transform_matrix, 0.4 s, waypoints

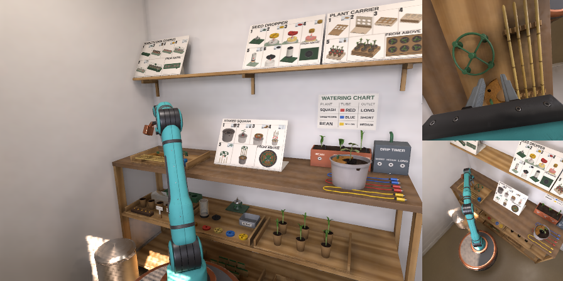R 623 500 109, 0 -12 -99, -100 2 0, 34. Base. Camera -769 -604 501, 86 46 -22, 47 -88 -5
matrix: -0.021 -1.000 -0.001 0.623 -0.992 0.021 -0.123 0.500 0.123 -0.002 -0.992 0.109; gripper: 0.034
base: 0.000 0.000 0.000

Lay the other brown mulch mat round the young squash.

matrix: 0.136 -0.990 0.021 0.653 -0.983 -0.138 -0.122 0.601 0.123 -0.004 -0.992 0.084
